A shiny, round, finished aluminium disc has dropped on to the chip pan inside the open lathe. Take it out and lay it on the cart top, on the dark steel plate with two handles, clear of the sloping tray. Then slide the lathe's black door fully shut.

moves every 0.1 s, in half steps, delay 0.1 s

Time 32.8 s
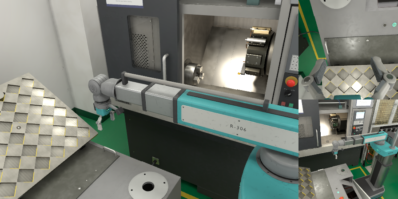C530 R441659476500600499446500416070e462611464

hold
R500502500
R500508500e500510500
R500518500e500518500
R500528500e500528500
R500536500e500536500
R500544500e500540500
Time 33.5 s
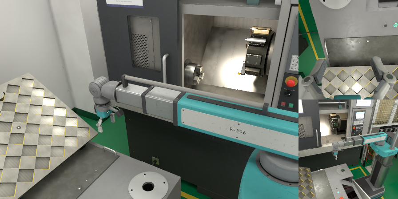C530 R441663476500600499446500416070e462614464

R500552500e500544500
R500558500e500544500
R500556500e500544500
R500558500e500544500
R500556500e500544500
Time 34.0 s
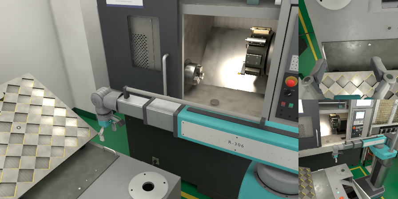C530 R441675476500600499446500416070e462626464

R500556500e500544500
R500558500e500544500
R500558500e500544500
R500558500e500544500
R500558500e500544500
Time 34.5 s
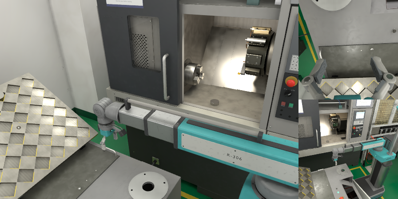C530 R441688476500600499446500416070e462639464

R500558500e500544500
R500556500e500544500
R501556498e500544500
R503558499e501544498
R500556500e500544500
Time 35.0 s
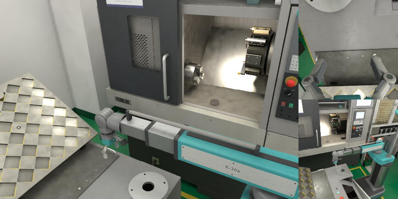C530 R441700476500600499446500416070e462651464

R500556500e500544500
R500558500e500544500
R500558500e500544500
R500558500e500544500
R500556500e500544500
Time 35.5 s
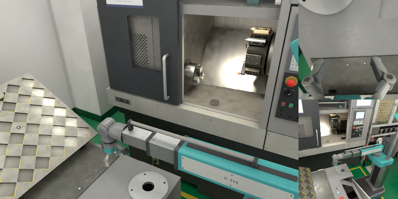C530 R441713476500600499446500416070e462664464

R500552500e500544500
R500544500e500544500
R500532500e500532500
R500516500e500516500
hold
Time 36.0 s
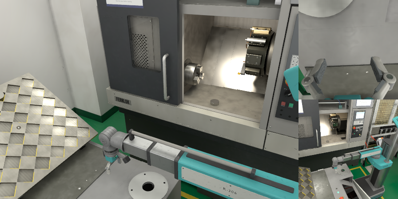C530 R441724476500600499446500416070e462675464

hold
R503500502
R517500514500504500500
R533500531500510500500
R552498551500514500500
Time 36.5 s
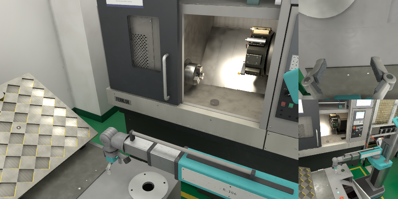C530 R442725478500600499445500416070e463676465

R566498566500518500500
R580500578500522500500
R587500585500524500500
R590500589501524498500
R592498590501524498500
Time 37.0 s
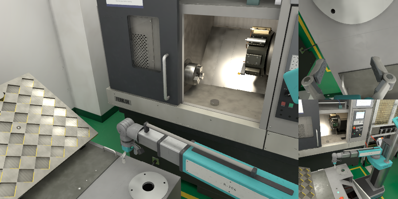C530 R461725496500600499431499428070e480676480

R589500590501524498500
R591500591501526498500
R590500593503526499500
R588498592502524501500
R586498591500524500500
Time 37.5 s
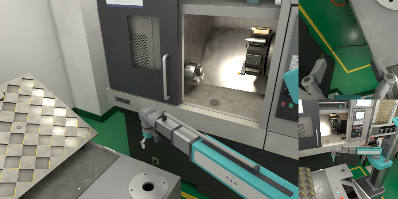C530 R486725520500600499416500446070e501676501

R585500593501524498500
R587500594501526498500
R587500594501526498500
R584500595501524498500
R584500595501524498500
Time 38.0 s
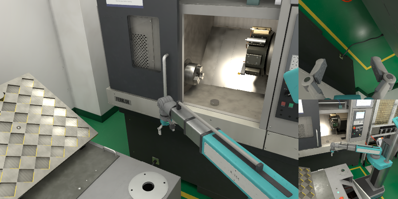C530 R510725545500600499406499467070e521676523

R584500595501524498500
R584500595501526498500
R581500595500526500500
R581500595502524501500
R582500598503524499500
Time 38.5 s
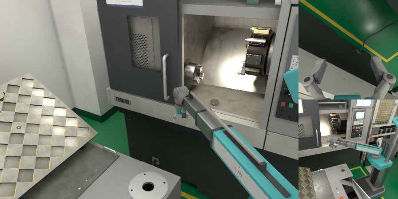C530 R533725570500600499401500490070e540676548

R581500595501524498500
R582500598501526498500
R580500597500524500500
R578500598500524500500
R578500598501524498500
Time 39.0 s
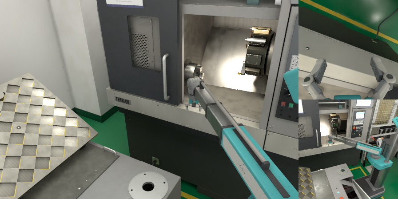C530 R555725597500600499401500513070e559676573

R581500600501526498500
R579500599500526500500
R577500599500524500500
R577500599503524499500
R578500600503524499500
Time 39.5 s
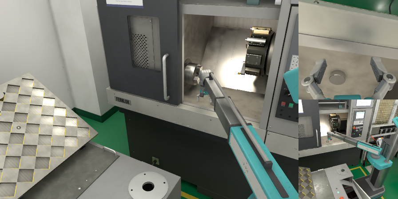C530 R577725624500600499407500536070e578676600

R575500598500524500500
R566500589500520500500
R556500579501514498500
R546500561
R537500549
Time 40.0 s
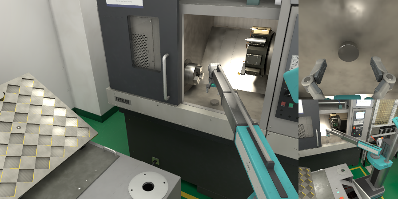C530 R596725649500600500415500553070e596676624

R525500533
R518498522
R507498511
hold
hold
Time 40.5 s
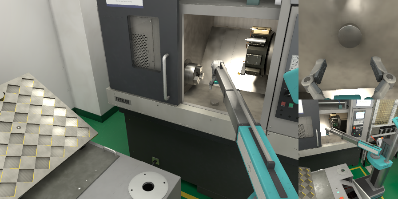C530 R603725657500600500416500554070e601676633

hold
R499500502
R498500503
R498500503
hold
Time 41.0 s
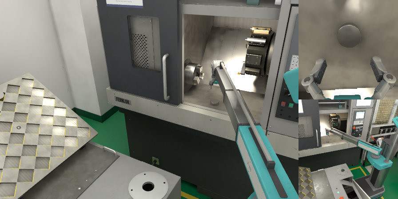C530 R602725658500600500416500554070e601676633

hold
hold
R500508500e500508500
R500522500e500524500
R500538500e500536500
R500550500e500544500
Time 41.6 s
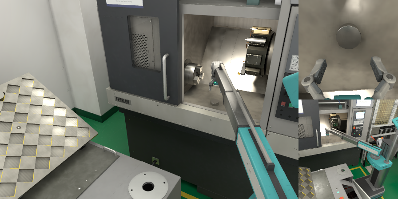C530 R602728658500600500416500554070e601678633

R500560500e500546500
R500558500e500544500
R500556500e500544500
R500556500e500544500
R500556500e500544500
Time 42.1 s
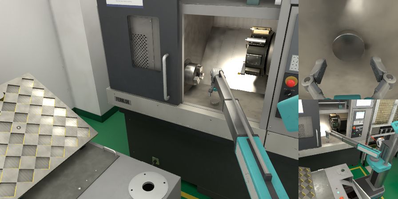C530 R602740658500600500416500554070e601690633

R500554500e500544500
R500544500e501544498
R500528500e501530498
hold
hold
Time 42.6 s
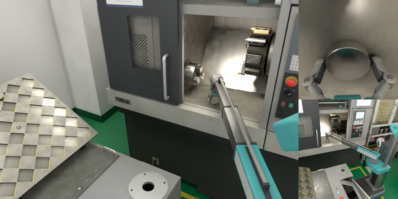C530 R602751658500600500416500554070e601702633

hold
hold
R501500498500502500483
hold
R500500500
hold
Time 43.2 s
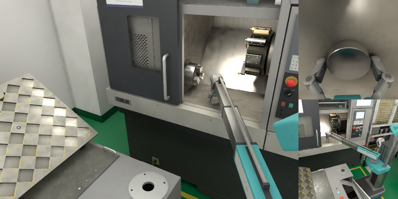C530 R602750658500600500416500554064e601702633

hold
hold
hold
hold
R500496500
R500486500e500486500
